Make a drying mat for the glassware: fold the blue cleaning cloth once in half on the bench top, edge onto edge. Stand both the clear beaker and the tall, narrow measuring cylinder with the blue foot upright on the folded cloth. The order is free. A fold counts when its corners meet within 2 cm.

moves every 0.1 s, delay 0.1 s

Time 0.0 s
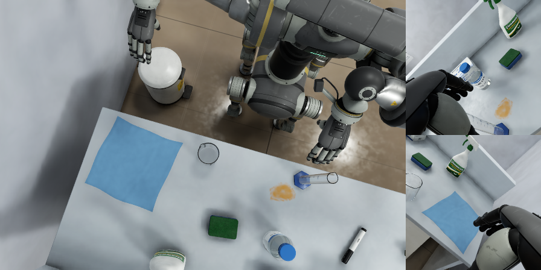C580 R469686345500600500472500404080t513490603i518589604m503590605r489590602l476588586e474702417 L576690280500600500528500596081t513510603i518411604m503410605r489410602l476412586e659658283

hold
R503502496500499500500 L501500499500501500500t500497501i500503501m500504500r500504500l500503501
R507505489500498500500e496502492 L502500497500502500500t500493501i500507501m500507500r500507500l500505503
R512510478500497500500e493504486 L504500495500504500500t500490501i500510501m500510500r500510500l500507504
R517514469500496500500e492501483 L505499493500505500500t500489500i500510500m500510500r500510500l500506503
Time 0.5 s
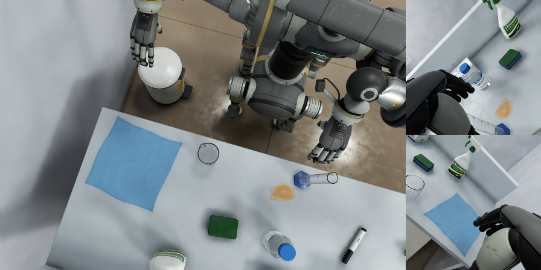C580 R471687342500600500474500404080t513490603i518589604m503590605r489590602l476588586e473702416 L577690279500600500530500595076t513505605i518417606m503416605r490416602l476416588e660658282

R521517463500495500500 L506499491500507500500t500490500i500510500m500511500r500510500l500506503
R523517460500494500500 L507498490500509500500t500495500i500502500m500502500r500506500l500506502
R524519460500494500500 L508499489500509500500t501482499i500509500m500506500r500504500l500506502
R524519459500494500500 L508499488500510500500t500498500i500502500m500502500l501500500
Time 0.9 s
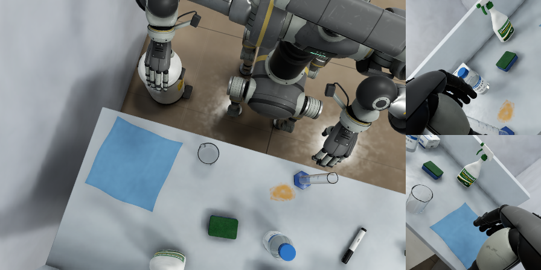C580 R480694326500600501481501402080t513490603i518589604m503590605r489590602l476588586e470701408 L579690276500600500541500591056t513494605i518426606m503425605r490427602l477425592e665662282

R523519459499494500500 L507500489500510500500t500492500i500504500m500504500l500500499
R524519459499494500500 L508500489500510500500t499506500i500498500m500501500r500501500l500501500
R524519460500493500500 L507500490500510500500l499501500
R523520460500492500500 L507500490500510500500
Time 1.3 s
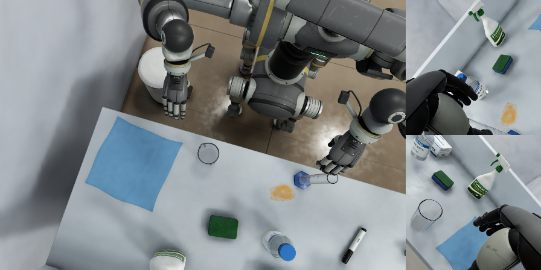C580 R490703309500600500490500401080t513490603i518589604m503590605r489590602l476588586e467698397 L583689271500600500553500585047t513489605i518430606m503429605r490428602l477427592e671667281

R522522461499491500500e496491470 L507501489500510501500
R522524462499492500500e498490471 L508501488500509500500
R521527464499494500500 L511502486500509500500
R520531466500495500500 L513504482500508500500
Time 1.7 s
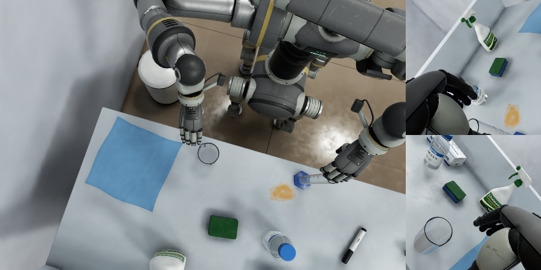C580 R500712292500600500502500400080t513490603i518589604m503590605r489590602l476588586e465694384 L586690266500600500565500576051t512492604i518429606m503429605r490428602l477427592e676671281

R518534470500496500500e501494474 L513506481500507500500
R515535474500496500500e502494477 L511505484500506500500
R511530481499497500500e502496483 L509504489500505500500
R507523487499498500500 L506504492500503500500
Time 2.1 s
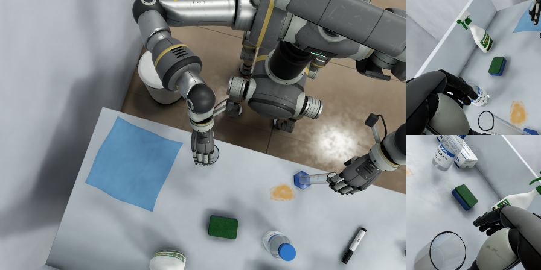C580 R507727280500600501508501400080t513490603i518589604m503590605r489590602l476588586e465692372 L591692259500600500572500569051t512492604i518429606m503429605r490428602l477427592e681677282

R504513493 L503503496500502500500
R502506498500499500500
hold
L500500500
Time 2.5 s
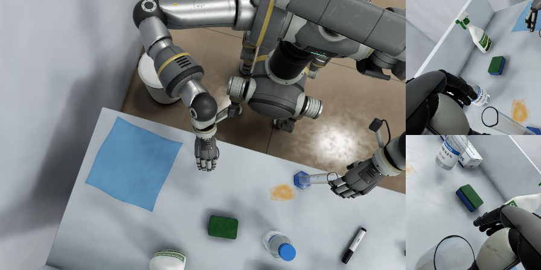C580 R509732277500600500510500401080t513490603i518589604m503590605r489590602l476588586e466692369 L592693257500600500574500567051t512492604i518429606m503429605r490428602l477427592e683678282

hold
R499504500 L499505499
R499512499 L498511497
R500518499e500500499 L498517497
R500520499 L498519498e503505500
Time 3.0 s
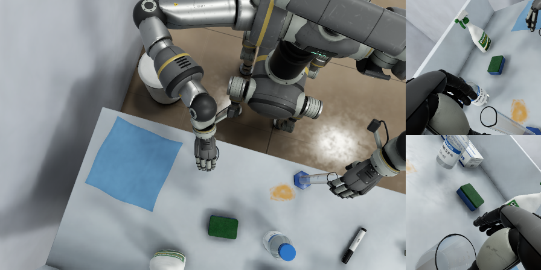C580 R509734278500600500510500401080t513490603i518589604m503590605r489590602l476588586e466692369 L592695257500600500574500567051t512492604i518429606m503429605r490428602l477427592e683679282

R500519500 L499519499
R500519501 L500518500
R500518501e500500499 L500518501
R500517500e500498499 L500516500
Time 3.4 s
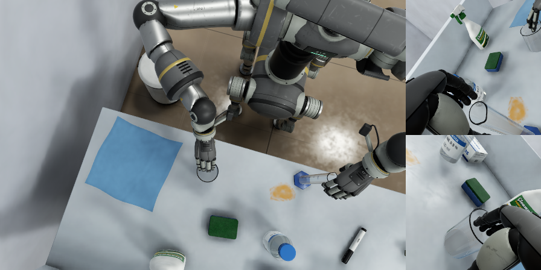C580 R509742277500600500510500401080t513490603i518589604m503590605r489590602l476588586e466693368 L591703256500600500574500567051t512492604i518429606m503429605r490428602l477427592e684682282

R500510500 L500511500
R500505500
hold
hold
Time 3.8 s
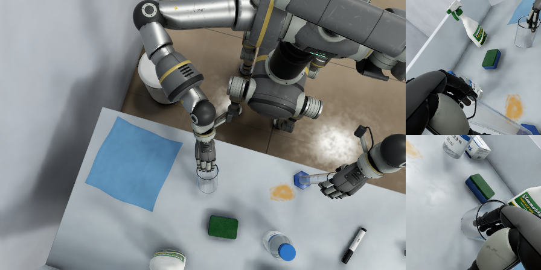C580 R509747278500600500510500401080t513490603i518589604m503590605r489590602l477588586e466693368 L591708256500600500574500567051t512492604i518429606m503429605r490428602l477427592e685684282

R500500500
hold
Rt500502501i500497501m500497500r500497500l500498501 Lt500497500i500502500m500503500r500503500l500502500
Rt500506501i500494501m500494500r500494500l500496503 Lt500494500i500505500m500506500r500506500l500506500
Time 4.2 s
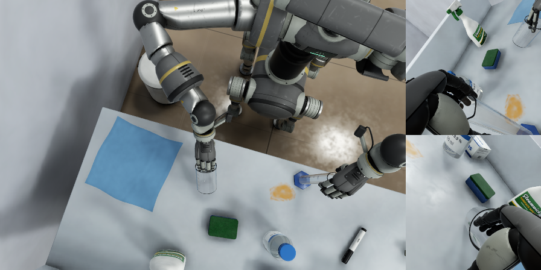C580 R509747277500600500510500401080t513490603i518589604m503590605r489590602l477588586e466693368 L591708256500600500574500567051t512492604i518429606m503429605r490428602l477427592e685684282

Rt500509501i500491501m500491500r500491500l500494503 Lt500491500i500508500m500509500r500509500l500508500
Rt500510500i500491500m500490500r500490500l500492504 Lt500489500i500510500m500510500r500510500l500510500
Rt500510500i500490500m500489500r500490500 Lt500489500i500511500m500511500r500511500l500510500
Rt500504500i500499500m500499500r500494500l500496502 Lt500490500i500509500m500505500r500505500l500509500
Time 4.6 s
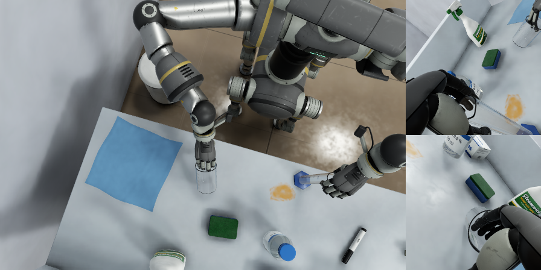C580 R509747277500600500510500401065t513501604i518578605m503578605r490578602l477579590e466693368 L591708256500600500574500567030t512482605i518438606m504440605r490439602l477438592e685684282

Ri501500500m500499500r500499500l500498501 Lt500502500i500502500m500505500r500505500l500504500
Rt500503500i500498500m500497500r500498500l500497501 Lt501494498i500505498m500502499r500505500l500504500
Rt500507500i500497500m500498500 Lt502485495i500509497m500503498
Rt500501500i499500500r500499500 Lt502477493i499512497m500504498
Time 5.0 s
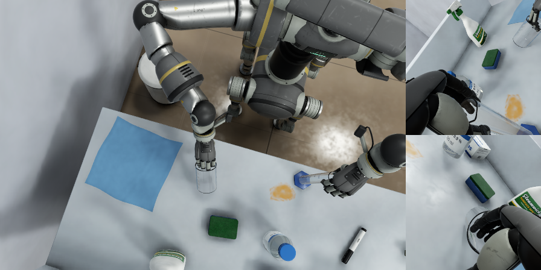C580 R509747277500600500510500401057t513505604i518575605m503574605r490574602l477575592e466693368 L591708256500600500574500567026t512481605i518442605m503444605r490447602l477445592e685684282

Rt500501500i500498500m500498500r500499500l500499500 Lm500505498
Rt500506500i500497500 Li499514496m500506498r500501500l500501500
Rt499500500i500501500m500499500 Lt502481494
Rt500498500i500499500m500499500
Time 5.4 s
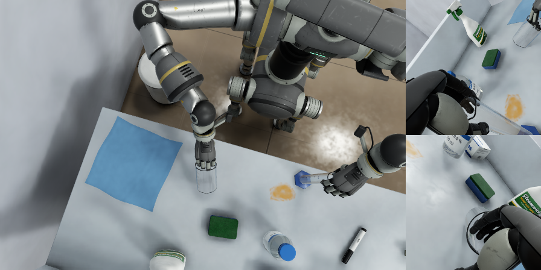C580 R509747277500600500510500401050t513510605i518572605m503572605r490573602l477574592e466693368 L591708256500600500574500567023t513478604i518441606m503444605r490449602l477447592e685684282

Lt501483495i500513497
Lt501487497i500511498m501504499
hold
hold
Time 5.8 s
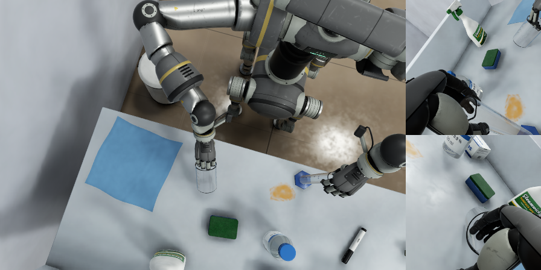C580 R509747277500600500510500401052t513507605i518572605m503572605r490573602l477574592e466693368 L591708256500600500574500567024t512479604i518441606m503444605r490449602l477447592e685684282

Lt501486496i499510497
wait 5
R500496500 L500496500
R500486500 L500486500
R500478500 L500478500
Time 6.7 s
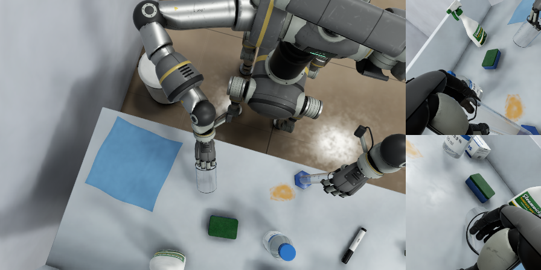C580 R509746277500600500510500401052t513507605i518572605m503572605r490573602l477574592e466693368 L591707256500600500574500567024t512479604i518441606m503444605r490449602l477447592e685684282

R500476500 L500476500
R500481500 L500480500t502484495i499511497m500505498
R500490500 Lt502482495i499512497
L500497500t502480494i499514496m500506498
